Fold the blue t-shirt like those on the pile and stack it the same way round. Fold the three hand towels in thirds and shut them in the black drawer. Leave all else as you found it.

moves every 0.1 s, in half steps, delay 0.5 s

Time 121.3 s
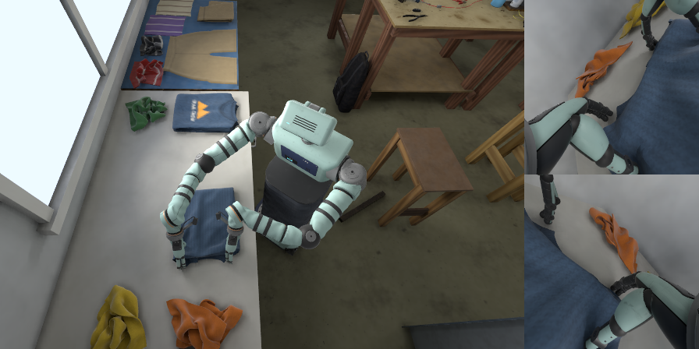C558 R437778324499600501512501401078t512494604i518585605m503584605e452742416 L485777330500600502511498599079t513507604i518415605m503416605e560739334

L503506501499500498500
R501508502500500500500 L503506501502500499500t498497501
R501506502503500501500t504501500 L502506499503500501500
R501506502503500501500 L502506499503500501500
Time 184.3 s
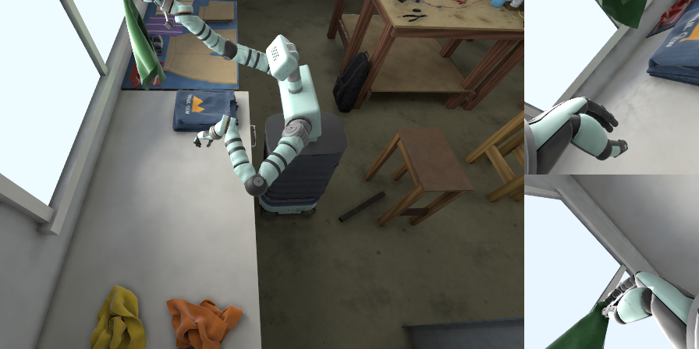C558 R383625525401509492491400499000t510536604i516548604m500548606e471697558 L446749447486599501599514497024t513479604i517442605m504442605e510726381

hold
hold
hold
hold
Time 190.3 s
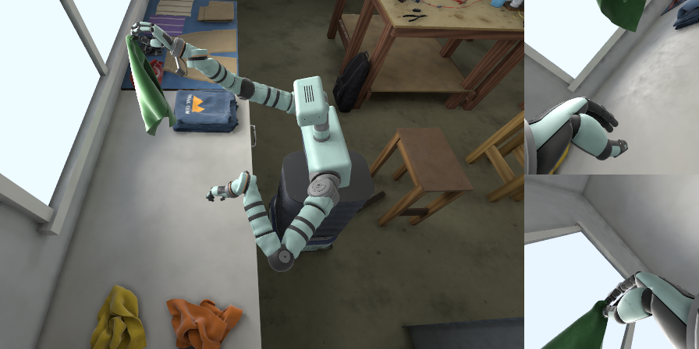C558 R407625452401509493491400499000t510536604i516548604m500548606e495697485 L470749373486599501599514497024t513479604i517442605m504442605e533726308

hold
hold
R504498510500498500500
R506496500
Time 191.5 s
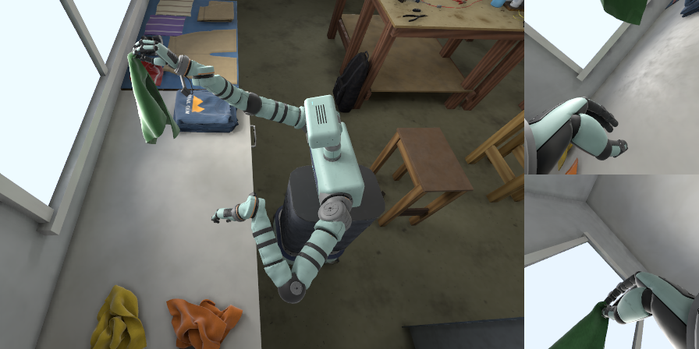C558 R414625431401509492491400499000t510536604i516548604m500548606e502697464 L477749352486599501599514497024t513479604i517442605m504442605e540726287

R524498492 L512474504504510514500t500510500i500490500m500490500
R528496490 L514468504506512516500t500512500i500488500m500488500
R530496490 L514466504506512520500t500509500
R532498488 L514466504506514522500
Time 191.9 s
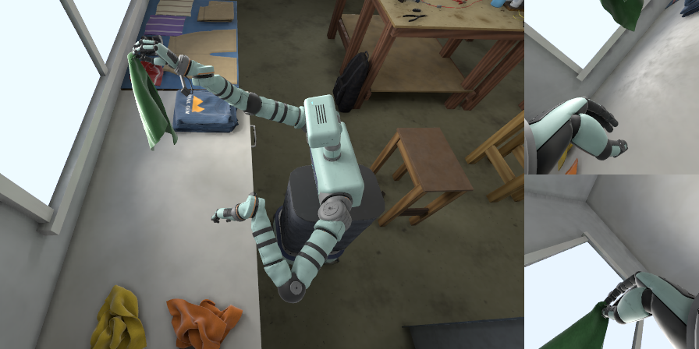C558 R414625431401509492491400499000t510536604i516548604m500548606e502697464 L477749352486599501599514497024t513479604i517442605m504442605e540726287

R532500486 L514464506506514520500
R534500484 L514462506506514522500
R536498484 L516462506506516524500
R536498486 L516462506508516524500
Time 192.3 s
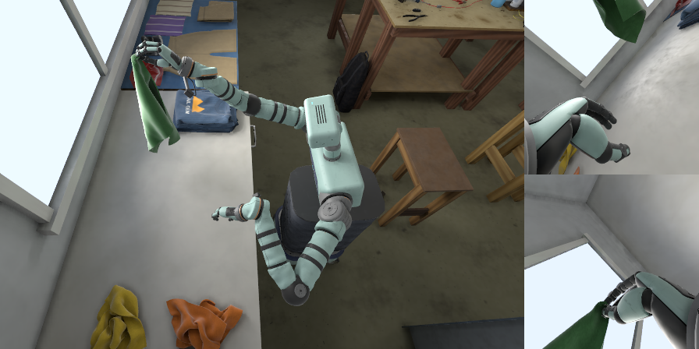C558 R417625429401509492491400499000t510536604i516548604m500548606e501699464 L478745353478597504597522491041t513487605i517433605m503433605e544725284

R536498486 L516462506508516522500
R534498486 L516462506508516522500
R534498486 L516462506508516524500
R534498486 L516464506506516522500
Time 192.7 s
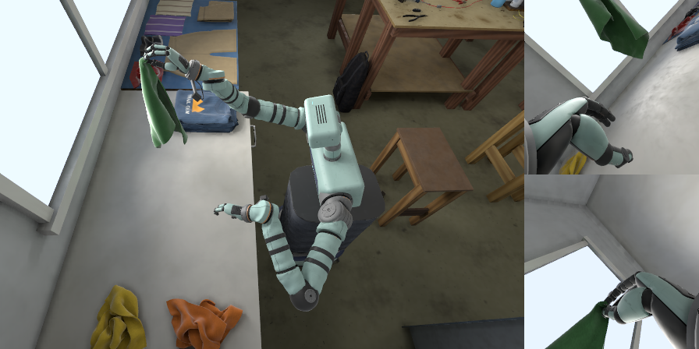C558 R424626426401509492491400499000t510536604i516548604m500548606e500702464 L481737354463592512591539483050t513492605i517429605m503429605e551725280

R532498488 L516466506506514522500
R530498490 L514466506506514522500
R528498490e500502496 L512468506506514520500
R528498490 L512470504506512518500
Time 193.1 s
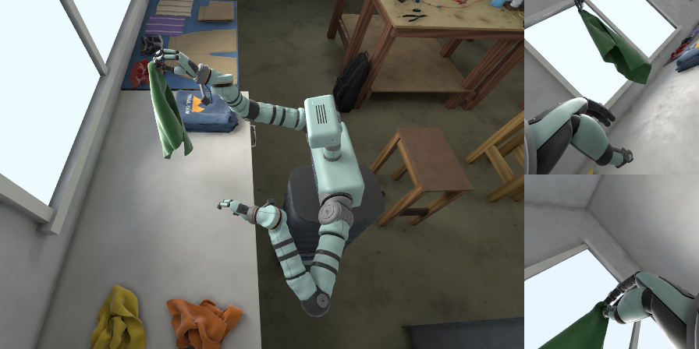C558 R431626422401509492491400499000t510536604i516548604m500548606e500705462 L484729355449583522580555475050t513492605i517429605m503429605e559724277

R526498492 L512474504506510516500
R516498496 L508484502
hold
hold
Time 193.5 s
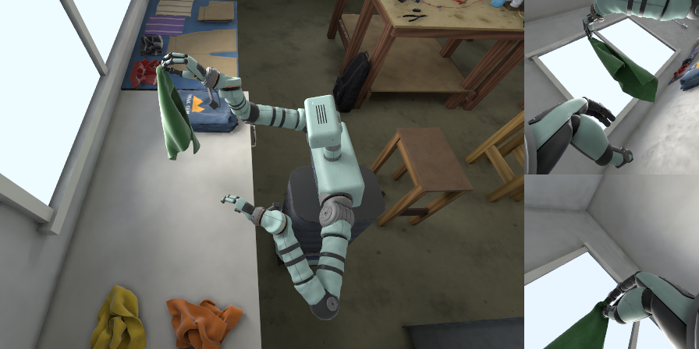C558 R439626419401509492491400499000t510536604i516548604m500548606e500707460 L486721356438572533564570469050t513492605i517429605m503429605e567726275

R502496504
hold
hold
L504496504
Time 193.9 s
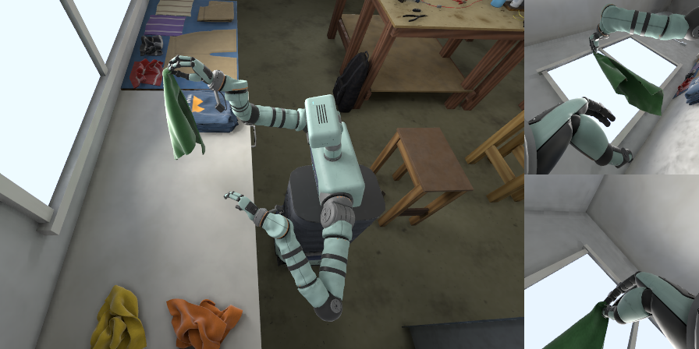C558 R443627417401509492491400499000t510536604i516548604m500548606e500707459 L488717357434565539556576467050t513492605i517429605m503429605e569729274

hold
hold
hold
hold
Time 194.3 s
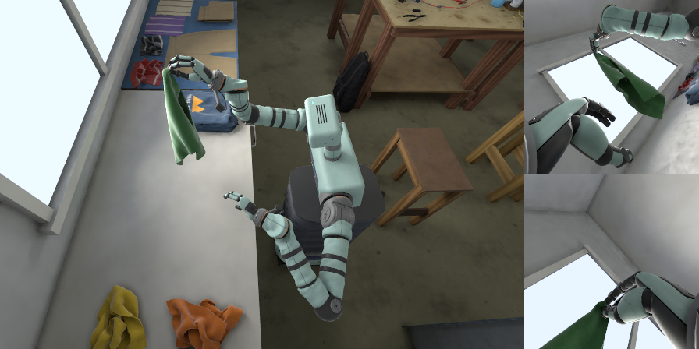C558 R442626417401509492491400499000t510536604i516548604m500548606e500707459 L488717357434565539556576467050t513492605i517429605m503429605e569729274

hold
R506500504500500494500
R510504504500500486500
R512506504502500482500
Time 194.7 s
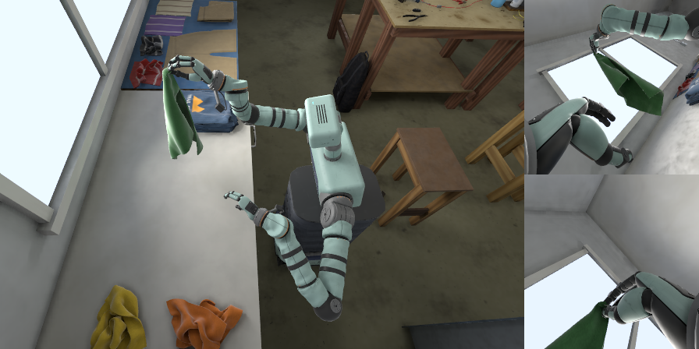C558 R442626417401509492491400499000t510536604i516548604m500548606e500707459 L488717357434565539556576468050t513492605i517429605m503429605e569729274

R512506504502500480500
R512506506500500480500
R510508506502500478500
R510510506502500478500
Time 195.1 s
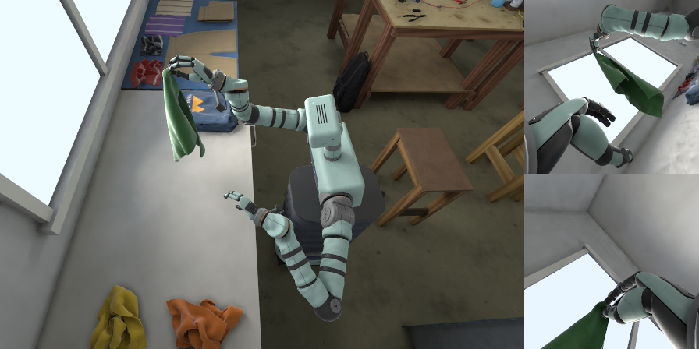C558 R443627417401511492489401499000t510536604i516548604m500548606e500707459 L488717357434565539556576468050t513492605i517429605m503429605e569729274

R512510506500500476500
R512508504502500476500
R512508504502502476500
R512510506502502474500
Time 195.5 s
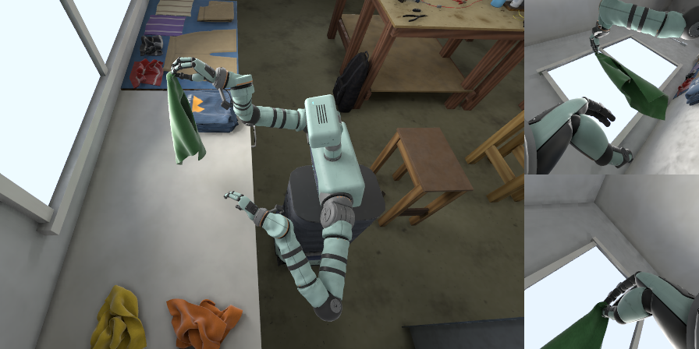C558 R445629417404525492475403498000t510536604i516548604m500548606e501705456 L488717357434565539556576468050t513492605i517429605m503429605e569729274

R512512504502500474500
R512510506502500474500m504486493
R512510506502500474500
R514510506502500474500i500481491
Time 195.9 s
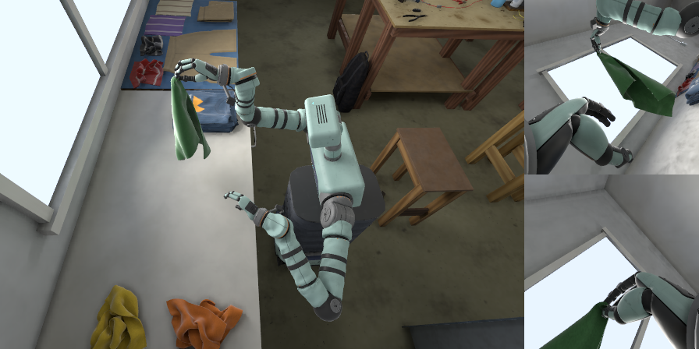C558 R447633418411544493456410496000t510535604i516548604m500547606e502701450 L488717357434565539556576468050t513492605i517429605m503429605e569729274

R512510506502500474500
R512510506500502474500e512476490
R512510504500502476500
R512510506502500476500
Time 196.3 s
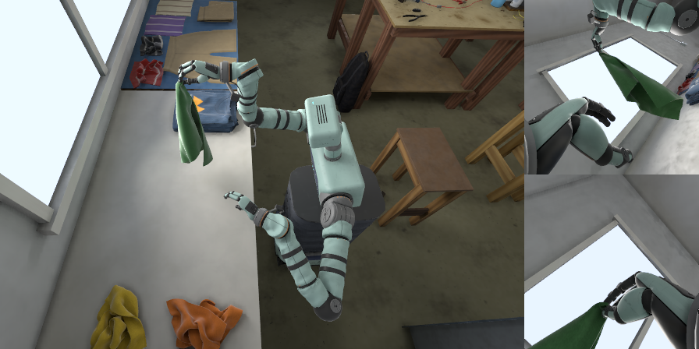C558 R449637418420559493441419495000t510535604i516548604m501545605e504698446 L488717357434565539556576468050t513492605i517429605m503429605e569729274

R512508506502500476500
R512510506502500476500
R512510506502500476500
R510510506502500478500
